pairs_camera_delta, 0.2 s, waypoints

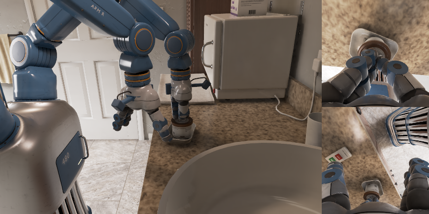R -47 52 623, 5 92 39, -83 -18 53, 115, tips 0 -72 115, 15 71 117, -15 70 117. L 65 20 776, 5 92 39, 12 38 -92, 0, tips 0 8 116, 16 -5 118, -17 -5 118. Camera 408, -5 -92 -39

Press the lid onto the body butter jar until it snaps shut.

R: position x=+2 y=+1 z=+0 rotation rx=+0.0 ry=+0.0 rz=+0.1 thumb thumb_x=+0 thumb_y=+0 thumb_z=+0 index index_x=+0 index_y=+0 index_z=+0 middle middle_x=-1 middle_y=+0 middle_z=+0 | L: position x=+1 y=+13 z=+6 rotation rx=+0.0 ry=-0.2 rz=+0.3 grip=+1 thumb thumb_x=+0 thumb_y=+0 thumb_z=+0 index index_x=-1 index_y=-1 index_z=+0 middle middle_x=+1 middle_y=-1 middle_z=+1
